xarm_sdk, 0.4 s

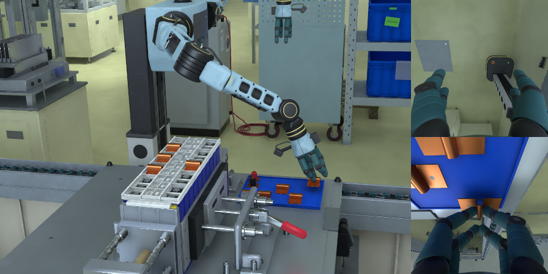R 573 -387 51, 47 0 -88, 1 100 0, 6, tips 18 -10 130, 19 12 130, -19 5 130, -19 -6 130. L 371 342 337, 0 0 -100, 0 -100 0, 112, tips 19 66 131, 19 -66 131, -19 -66 131, -19 66 131. Base. Camera 666 -2009 734, -25 91 -33, 97 25 -3
right.set_servo_cartesian([572.6, -387.2, 50.7, -179.9, 28.0, 179.7])
right.set_gripper_position(48)
right.move_thumb(18.5, -10.4, 130.0)
right.move_index(18.6, 12.1, 130.3)
right.move_middle(-18.6, 5.1, 130.3)
right.move_ring(-18.6, -6.3, 130.4)
left.set_servo_cartesian([370.8, 342.4, 337.1, 180.0, 0.1, 0.0])
left.set_gripper_position(850)
left.move_thumb(18.6, 66.1, 131.0)
left.move_index(18.6, -66.2, 131.0)
left.move_middle(-18.6, -66.2, 131.0)
left.move_ring(-18.6, 66.1, 131.0)
base.move(0.0, 0.0, 0.0)

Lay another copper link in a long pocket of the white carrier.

right.set_servo_cartesian([530.8, -434.0, 115.6, -180.0, 27.9, 179.6])
right.set_gripper_position(0)
right.move_thumb(18.5, -3.8, 127.4)
right.move_index(18.6, 0.6, 125.8)
right.move_middle(-18.6, -6.4, 124.3)
right.move_ring(-18.6, 5.1, 125.2)
left.set_servo_cartesian([370.4, 342.5, 337.2, 180.0, 0.0, 0.1])
